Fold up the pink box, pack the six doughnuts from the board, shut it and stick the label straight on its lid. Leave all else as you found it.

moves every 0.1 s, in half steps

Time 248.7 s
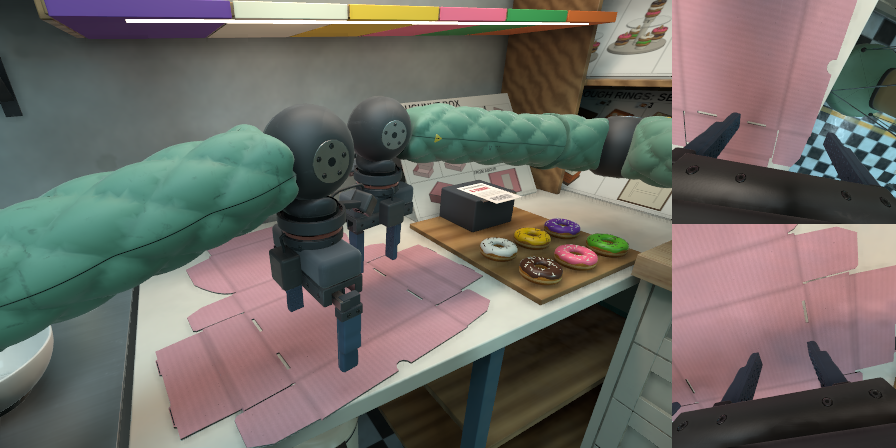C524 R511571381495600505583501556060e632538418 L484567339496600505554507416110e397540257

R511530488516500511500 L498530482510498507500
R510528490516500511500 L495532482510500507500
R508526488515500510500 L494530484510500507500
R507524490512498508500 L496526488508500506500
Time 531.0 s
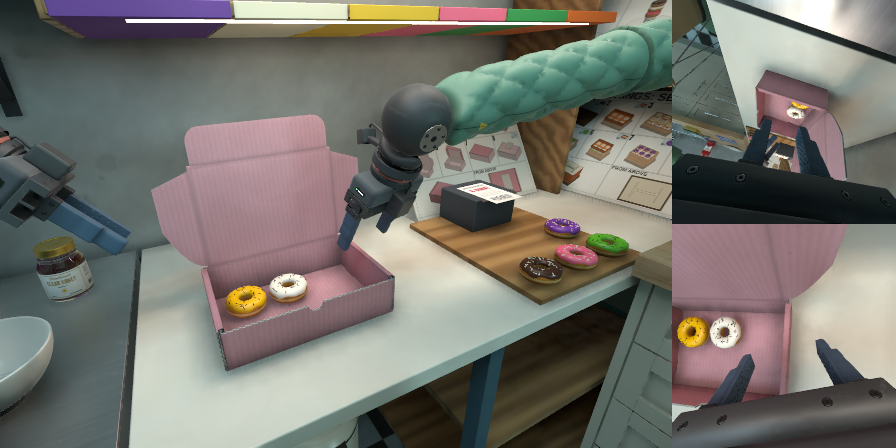C524 R510560387469589534576502565081e645496400 L436536345563576519459511591033e373506213

R599492534501528498500
R599496529499528497500
R597498530498528499503e579516472
R598500528500526500500
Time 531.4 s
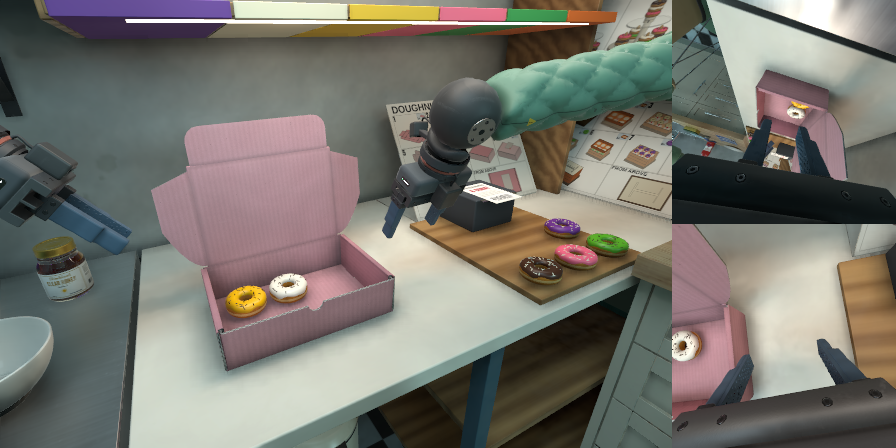C524 R530560394477589538588502548084e664499393 L436536345563576519459511591033e373506213

R599498529500526500500
R600498532501528498500
R599496534501528498503e573522460
R598498533501526498500
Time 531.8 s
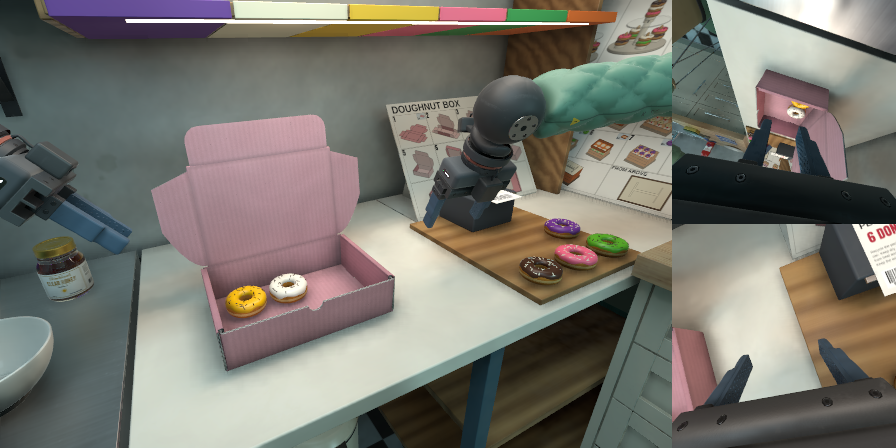C524 R548560400484589542594502533087e682504385 L436536345563576519459511590033e373506213

R600498532500526500500
R598498531500526500500e567526455
R601498530500528500503
R598498528501528498500
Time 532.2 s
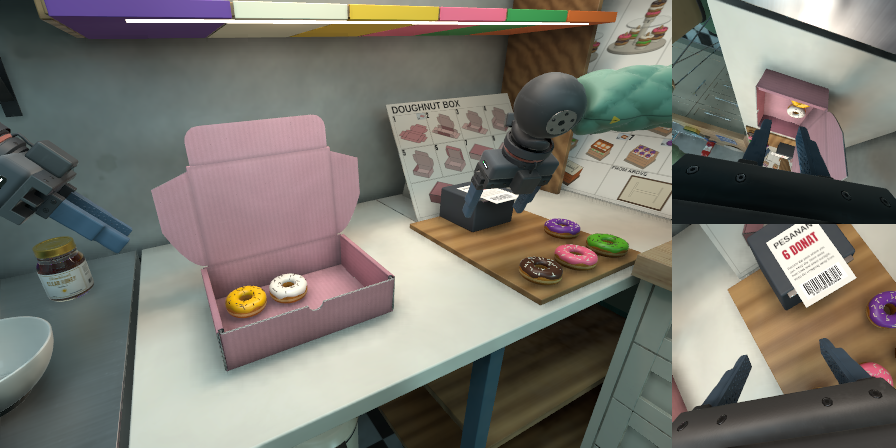C524 R571560408493589544599502511090e699511373 L436536345563576519459511591033e373505213

R598500531501528498500
R598496533500526500500
R601496530500528500503
R598496527501528498500
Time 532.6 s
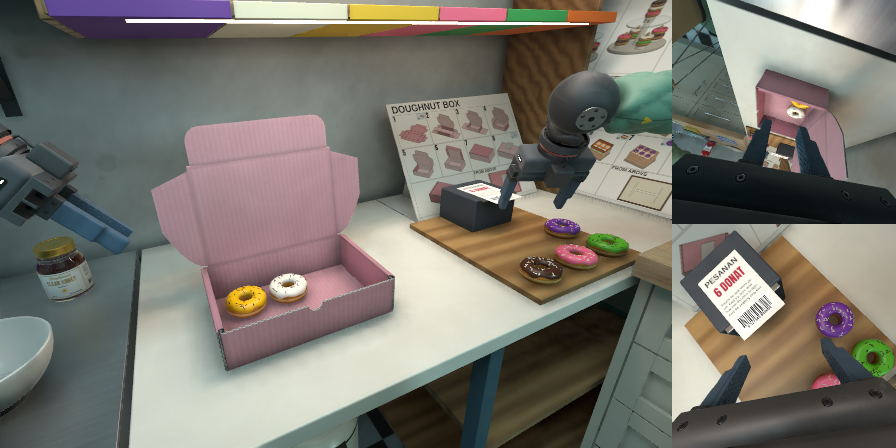C524 R592560415502589545600502491093e712518361 L436536345563576519459511590033e373506213

R596502527501528498497
R590516525501528498500
R587534523500528500500
R564552516500522500500
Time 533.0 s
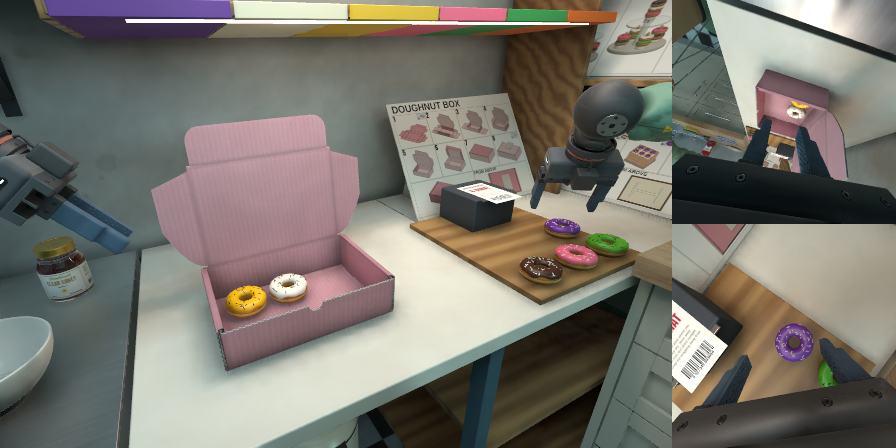C524 R610566421511590543596502472090e721524350 L436536345563576519459511590033e373506214

R537564507501514498500
R513556502e497510505
R503542499
R499520497500500500503
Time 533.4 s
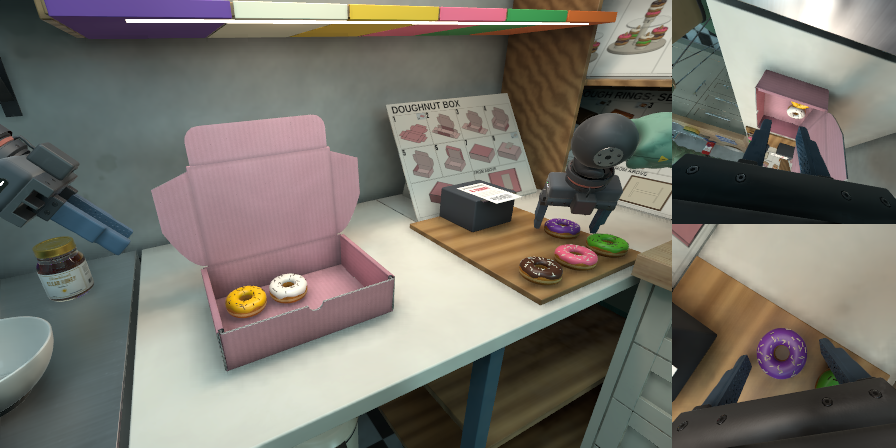C524 R613577422513589543595501468090e722527348 L436537345563576519459511590033e373506214

R500504496
hold
R499496497500500500497
hold
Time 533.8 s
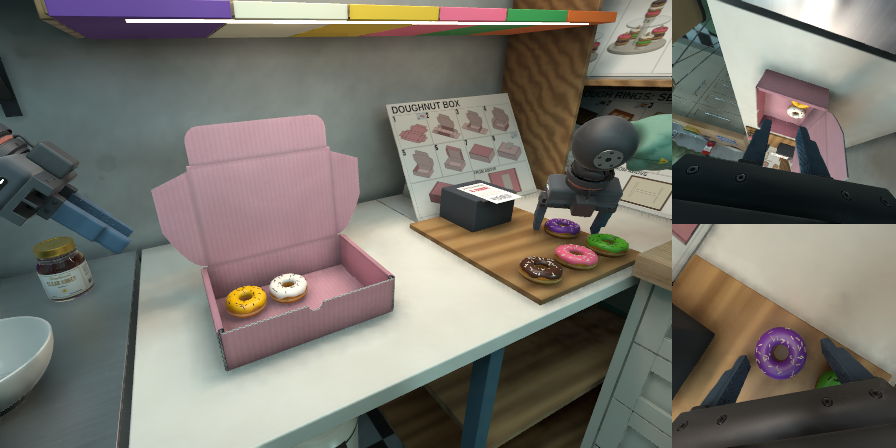C524 R613578422513589543595501468093e722527347 L436536345563576519459511591033e373506214

R499496497
R499496497502500501497
hold
R499496497500500500497
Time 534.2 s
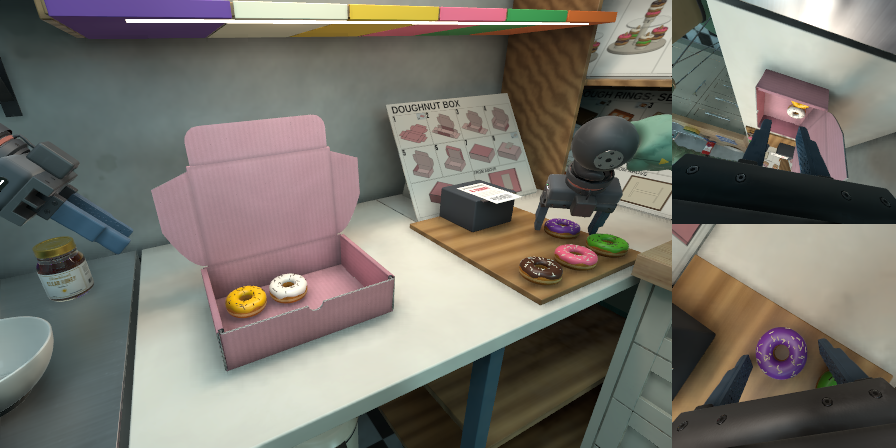C524 R613578422513589543595502468087e722527347 L436536345563576519459511591033e373506214

hold
R499496497500500500497
hold
R501496498500500500497
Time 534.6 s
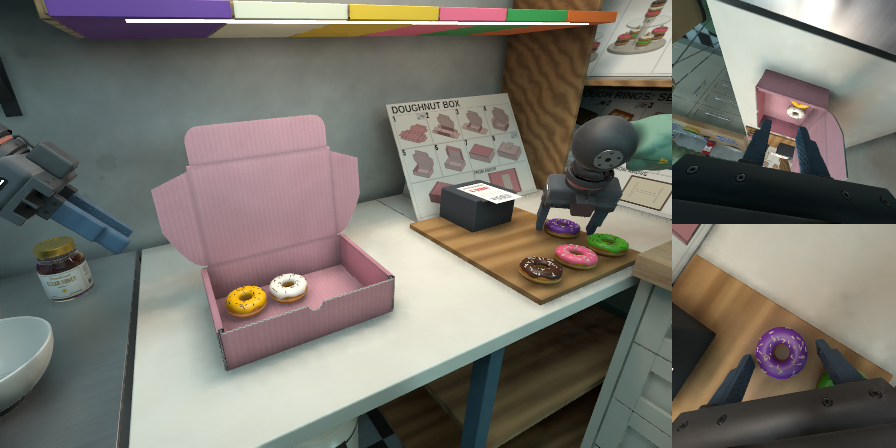C524 R613577422513589543595502468081e722527347 L436536345563576519459511590033e373506214

hold
R499496497500500500497
hold
R499496497500500500497
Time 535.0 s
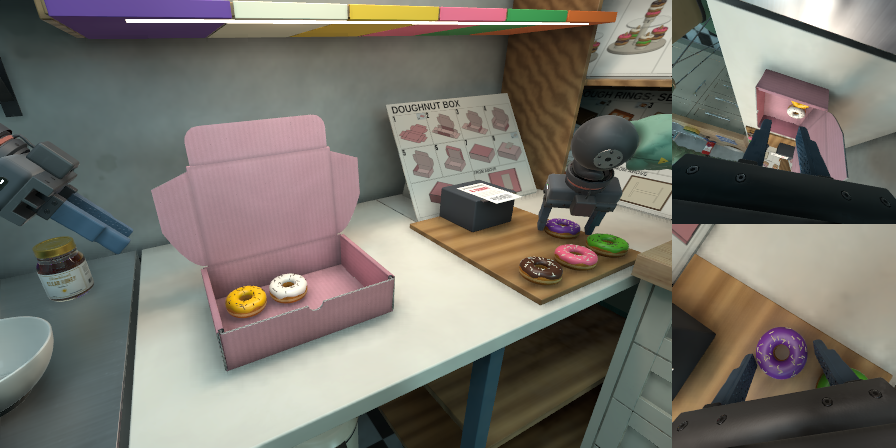C524 R613577422513589543595502468072e722527347 L436536345563576519459511591033e373506214

hold
R501496498500500500497
hold
R500496496500500500497
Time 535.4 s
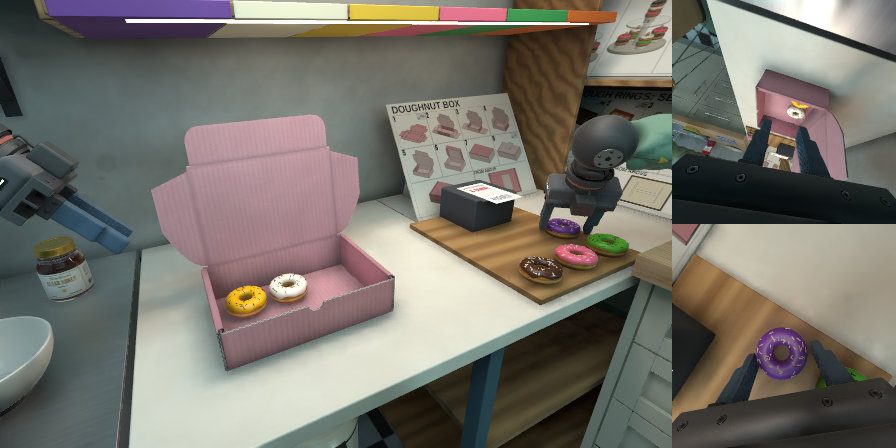C524 R613577422513590543595502468069e722527347 L436536345563576519459511591033e373506214

hold
R499498497503500499497
hold
R499496497500500500497
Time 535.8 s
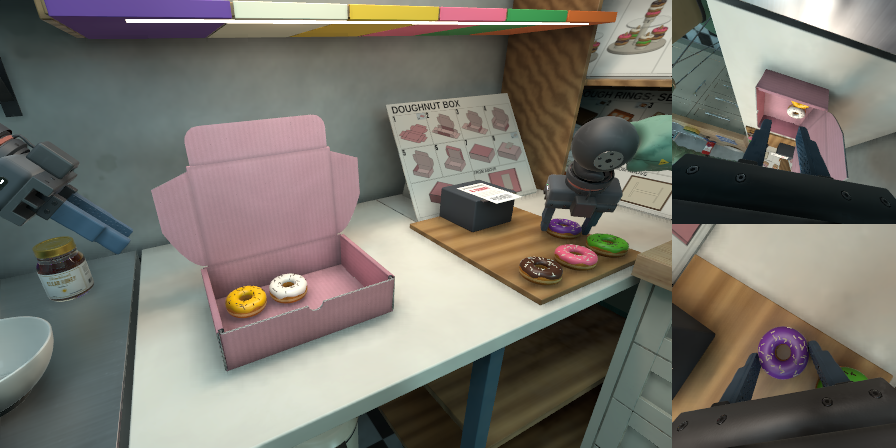C524 R613578422513589543595502468061e722527347 L436536345563576519459511591033e373506214

hold
R501496498500500500497
hold
R499496497500500500497
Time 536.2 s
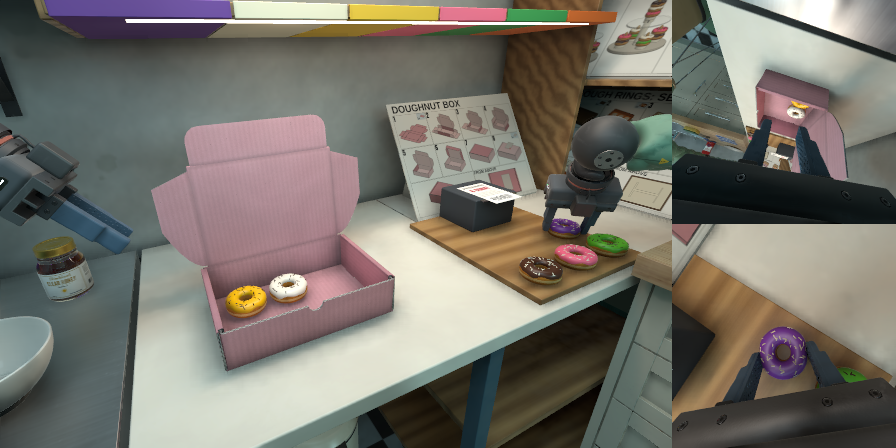C524 R613577422513589543595502468055e722527347 L436536345563576519459511590033e373506214

hold
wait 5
R497496496
R496496496
hold
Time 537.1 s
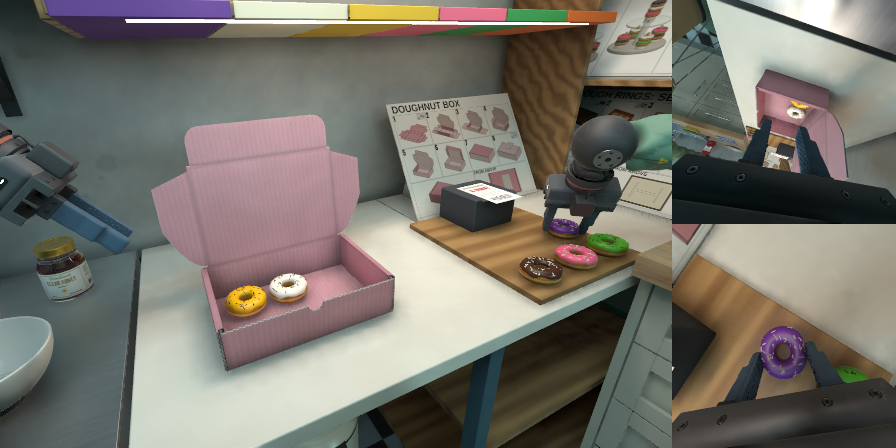C524 R613577422513589543595502468055e722527348 L436536345563576519459511591033e373506214

hold
hold
R499480497
R495460497
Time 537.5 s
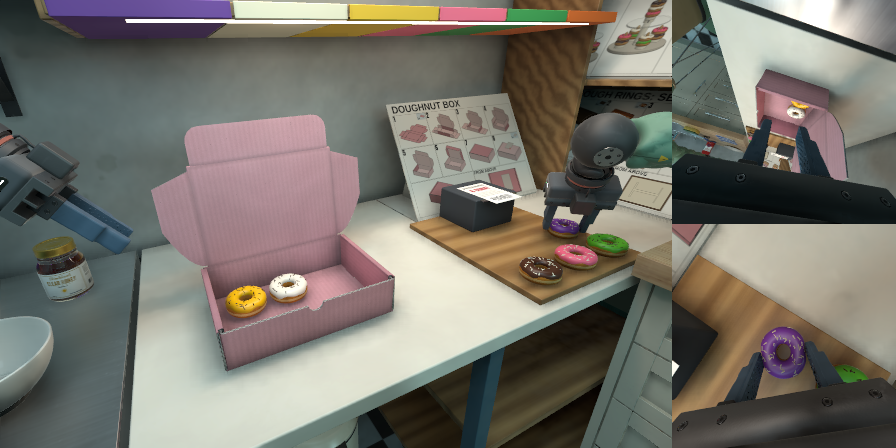C524 R613575421513589543595501468055e722527348 L436536345563576519459511590033e373506214

R479438492
R460428487
R440434481e459466556
R427444477500498500500
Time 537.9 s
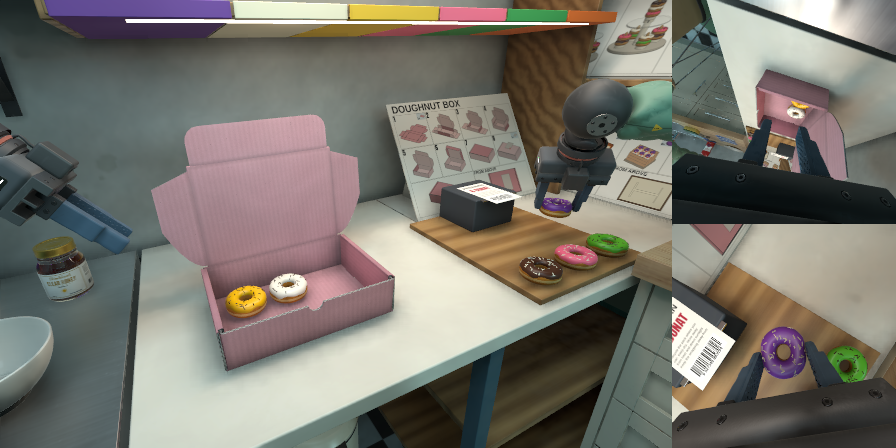C524 R603562419513589543595502468055e718523354 L436536345563576519459511590033e373506213

R423456475e443454565 Le501498512
R420466472
R414474471
R410488471500498500500
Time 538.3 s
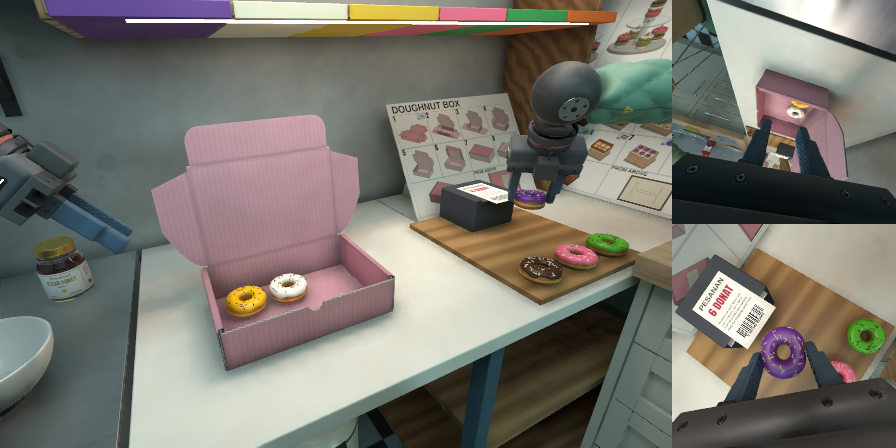C524 R588557414513589543595502469055e706514367 L436536345563576519459511591033e373505213

R415500473e422460566
R413498473500498500500
R410496473500498500500
R409494473
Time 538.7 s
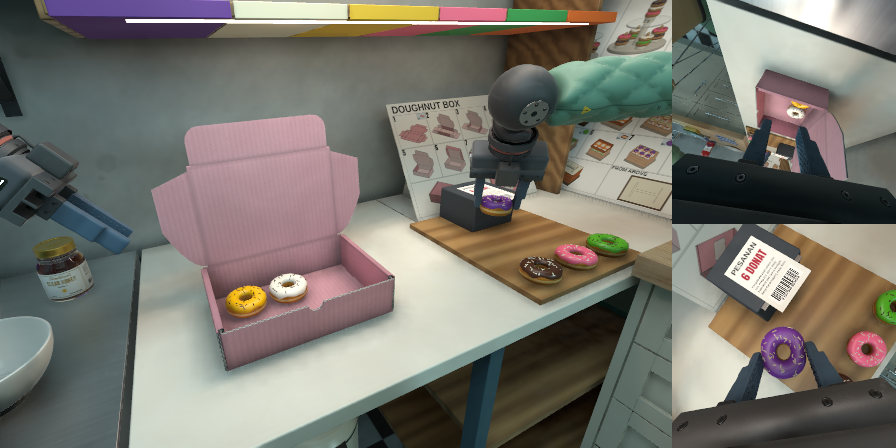C524 R570557409512589543595501470055e691507379 L436536345563576519459511591033e373505213

R410494471500498500500e402462558
R412496470
R412496470500498500500
R414498471
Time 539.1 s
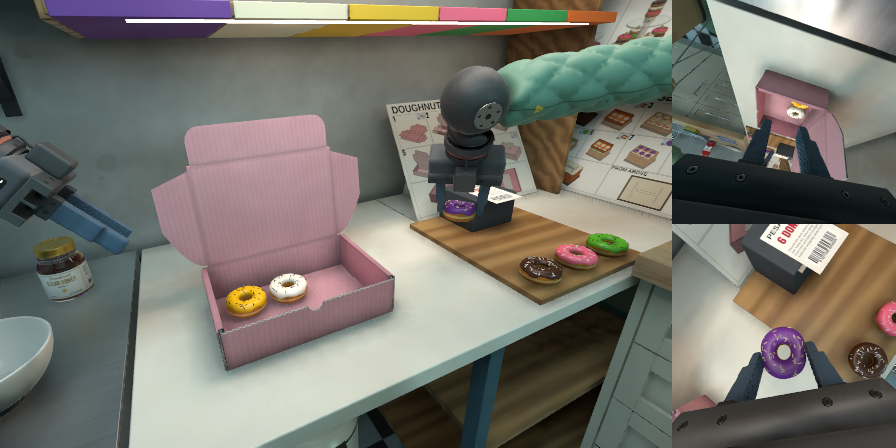C524 R551557404512589543596501471055e671500390 L436536345563576519459511591033e373506213

R415498473499498502500e399476541
R416498476
R412496474
R412496474500498500500
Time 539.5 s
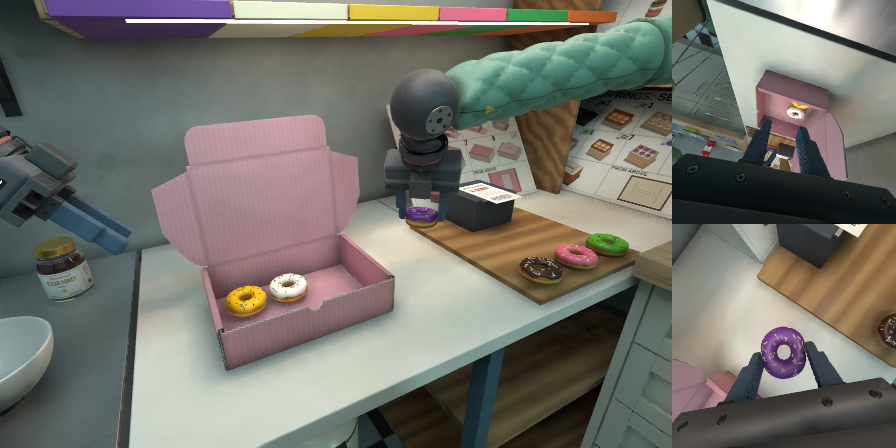C524 R533557398512589543596501472055e651495398 L436536345563576519459511591033e373505213

R410494473e392482524
R412496474502498501500
R413498473
R415500473499498502500
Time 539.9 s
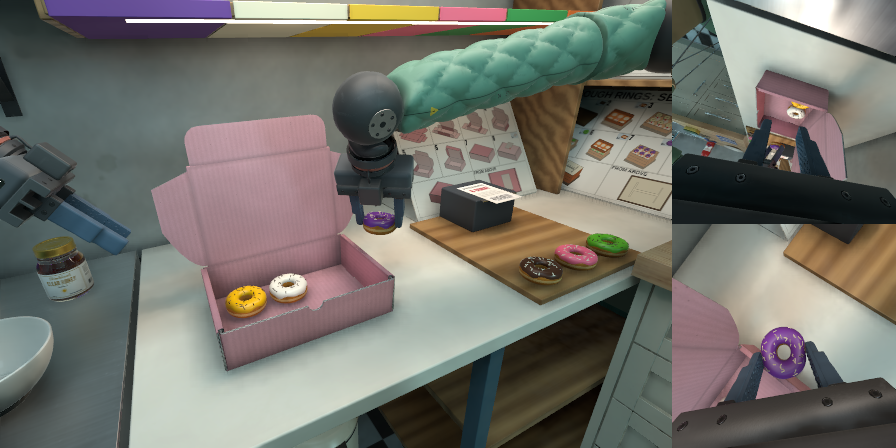C524 R511557392511589544596501473055e629491402 L436536345563576519459511591033e373505213

R415502473
R419502475500498500500e401496507
R423508475
R435520479502498501500
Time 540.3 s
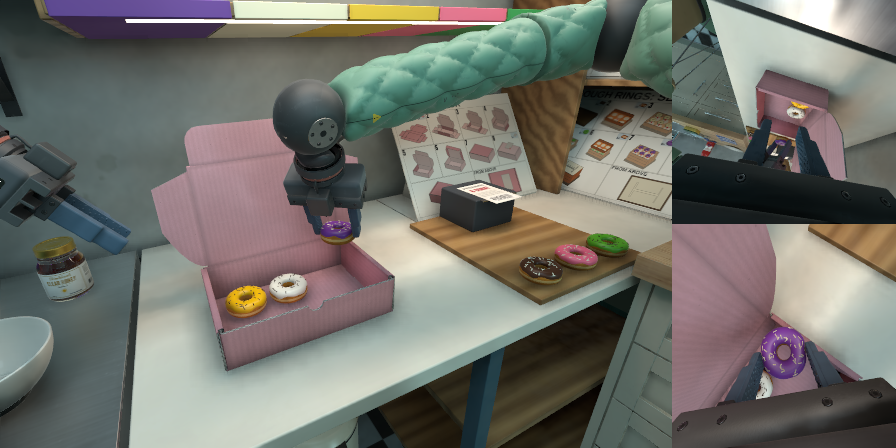C524 R494559387511589544597501474055e609490403 L436536345563576519459511591033e373505213

R462548490
R487572503
R502578505
R504570502
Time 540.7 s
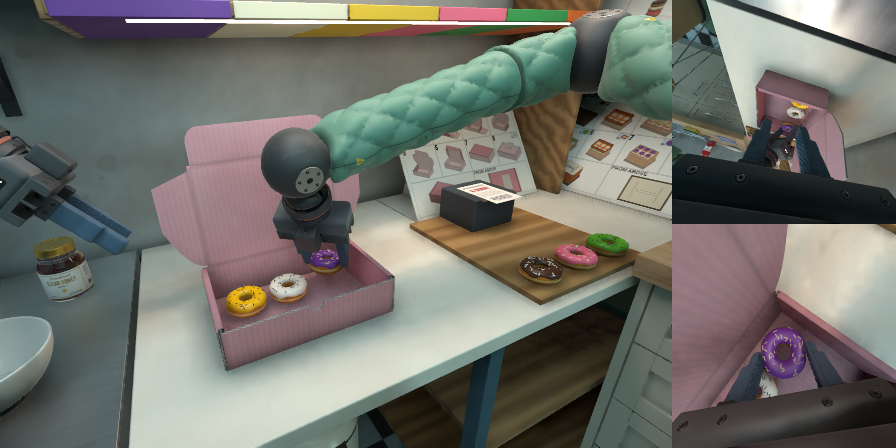C524 R490572387511589544597501475055e602497404 L436536345563576519459511591033e373505213

R501554498e484532505
R500538500
R500520500
hold
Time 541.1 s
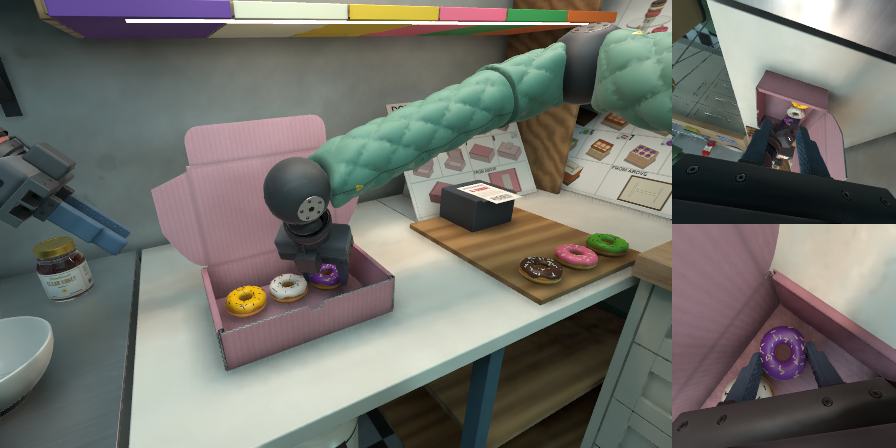C524 R490581387510589544597501475055e600502405 L436536345563576519459511591033e373505213

hold
hold
R503498499499500502518
hold
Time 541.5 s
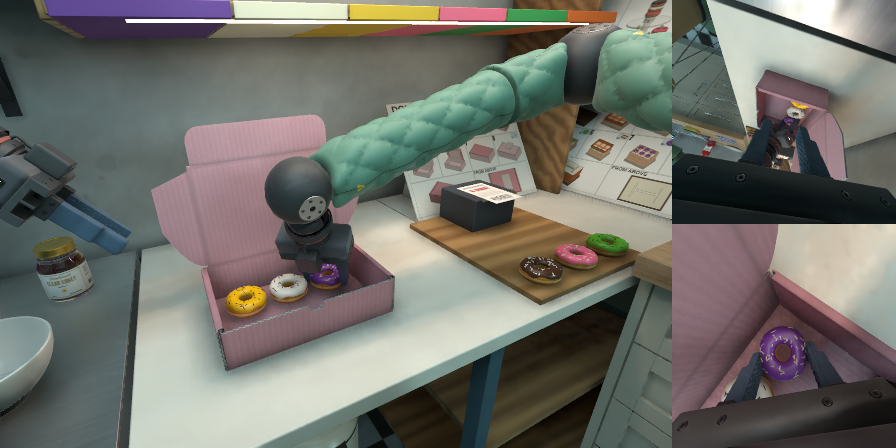C524 R490581387510589544597502475055e600502405 L436536345563576519459511591033e373505213

hold
hold
R503494499
R503476499
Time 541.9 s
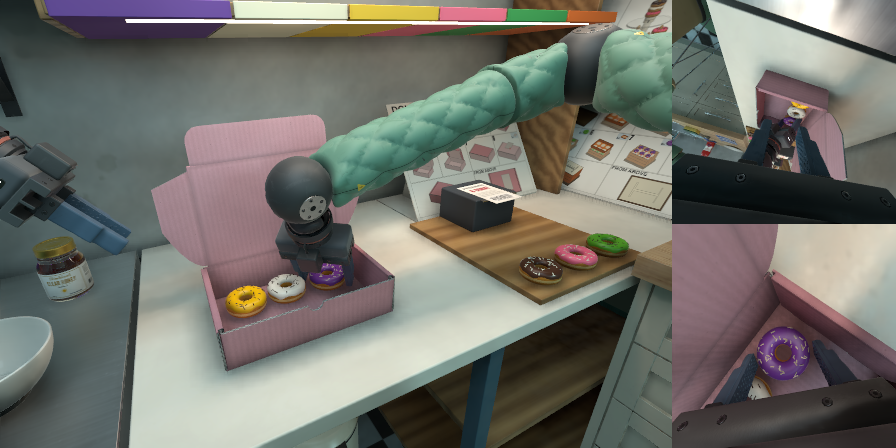C524 R490581387510589544597502475073e601502405 L436536345563576519459511591033e373505213

R503456499
R503428495
R509412491500500500505
R531420491496500500500
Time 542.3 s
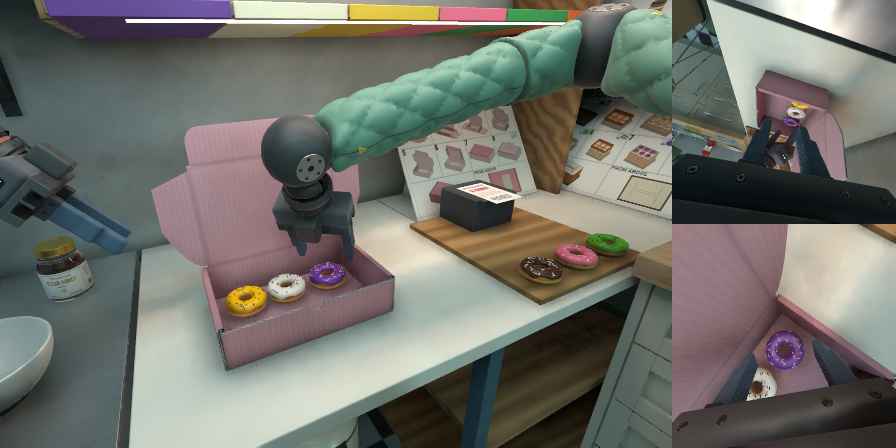C524 R491566386510589544597502475074e603495404 L436536345563576519459511591033e373505213

R553444493493500501500e555480496
R544470497495502502497
R519490498
hold
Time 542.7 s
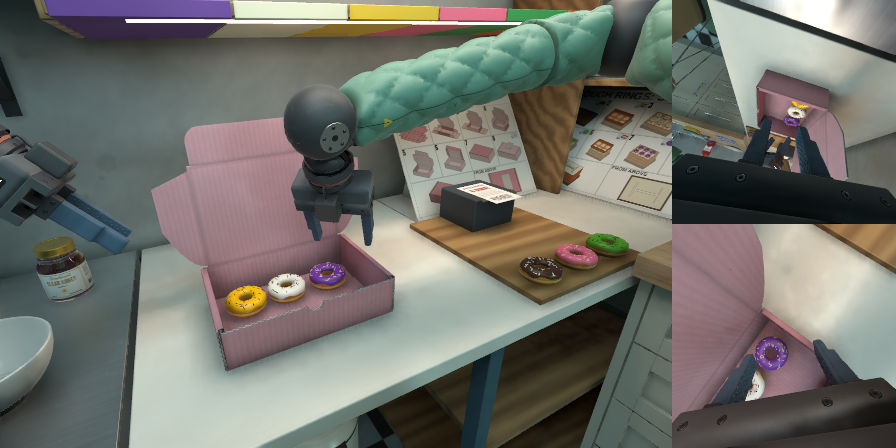C524 R498560386509591541597502474075e612492403 L436536345563576519459511591033e373506213

hold
hold
hold
hold
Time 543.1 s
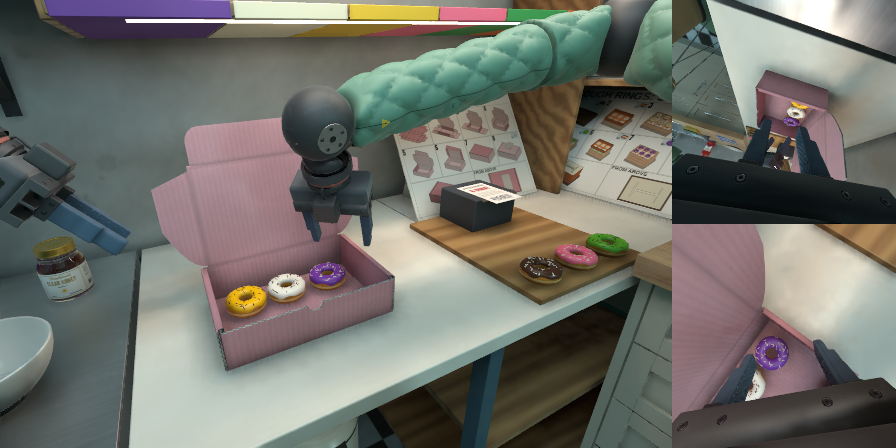C524 R497561386510591541597502474075e612492403 L436536345563576519459511591033e373506213

hold
hold
R504498502
R506498501
R506498501
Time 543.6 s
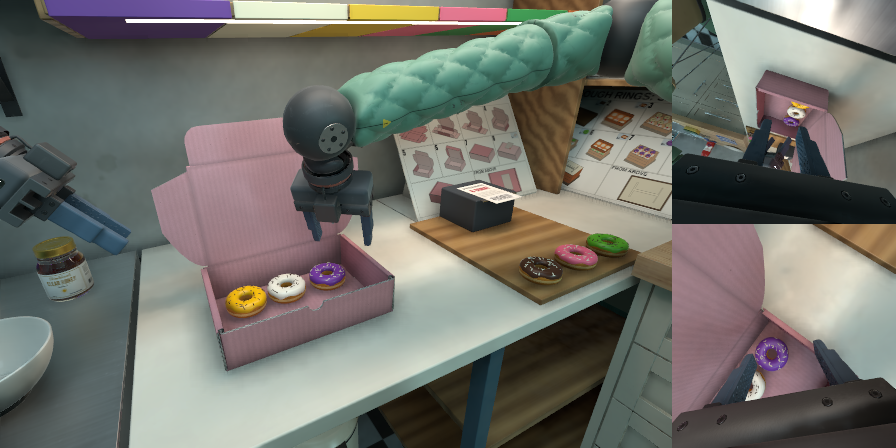C524 R498561386510591541597502474075e612492403 L436536345563576519459511591033e373506213

hold
hold
R541498498495500502505
R581498498489500504500
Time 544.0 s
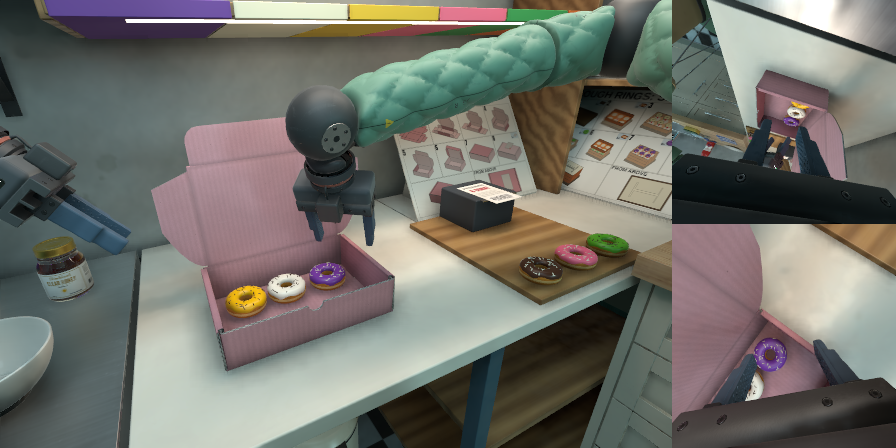C524 R500561386509591540597501474080e616493403 L436537345563575519459511591033e373506213

R605498496487502505500
R602496492487502505500e607520491
R599498493487502505500
R597498494487504505505
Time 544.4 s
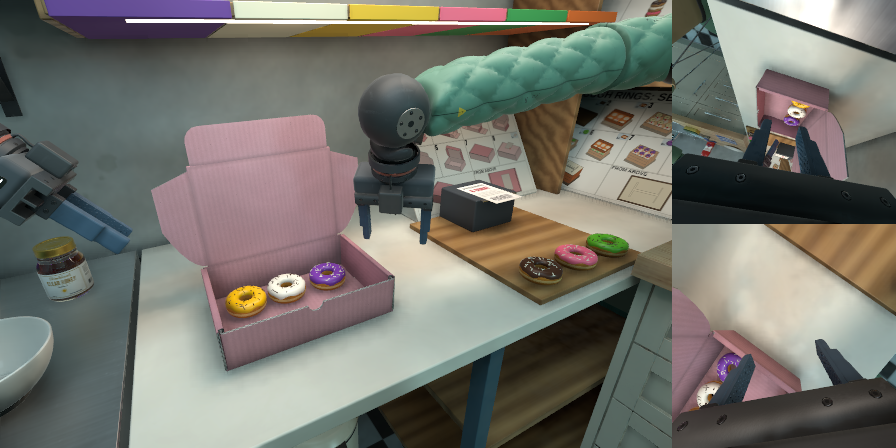C524 R522560386506595531596503473080e641497401 L436536345563576519459511591033e373505213

R598500495485504504500
R600500496486502502500e610526467
R601502494486502502500
R600500492487502505505
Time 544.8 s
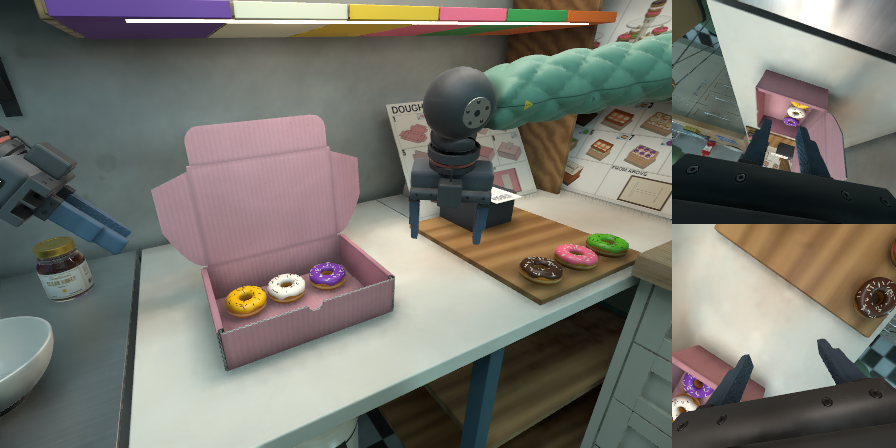C524 R540561385505597522596502471085e665502393 L436536345563576519459511590033e373505213

R597500493487502505500
R597500493487502503500
R597498494486502502500
R592500494487502505500
